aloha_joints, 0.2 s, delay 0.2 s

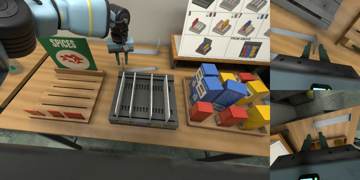R joints 130 71 -99 73 93 -93 93, 511 -577 952, 0 0 -100, -100 2 0, 26. L joints 131 8 -125 56 -60 72 51, 642 107 888, 0 0 -100, -21 98 0, 27. Torso joints 388. Base. Camera 193 6 1281, 58 5 -81, 8 -100 0
[2.292, 0.137, -2.177, 0.976, -1.040, 1.252, 0.894, 0.25, 2.262, 1.232, -1.722, 1.266, 1.620, -1.627, 1.617, 0.24, 0.388, 0.000, 0.000, 0.000]

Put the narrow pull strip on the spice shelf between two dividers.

[2.293, 0.138, -2.176, 0.978, -1.041, 1.253, 0.895, 0.03, 2.263, 1.232, -1.722, 1.266, 1.620, -1.628, 1.617, 0.24, 0.388, 0.000, 0.000, 0.000]
